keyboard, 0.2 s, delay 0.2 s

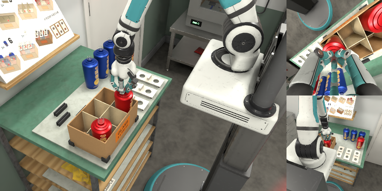R -35 737 808, 1 100 1, -89 0 45, 17, tips 0 -17 146, 15 -5 147, 9 13 146, -10 14 147, -17 -5 146. Base. Camera 967, 4 69 72, 100 -6 0

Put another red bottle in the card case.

> f6 z7
